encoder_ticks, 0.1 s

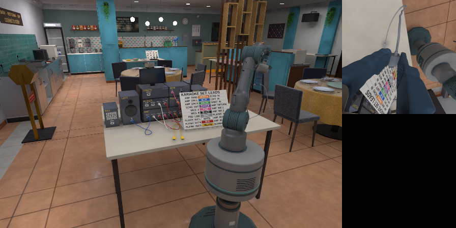R joints 45 22 73 1 94 -113, 410 -371 1153, -10 13 -99, -92 37 14, 18. Torso joints 107. Base. Camera -1010 593 1511, 92 -18 -36, -19 -98 -1
2560,2303,2876,2065,3117,764,18,107,0,0,2048

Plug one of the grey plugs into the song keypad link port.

2561,2302,2880,2065,3113,763,0,119,0,0,2048
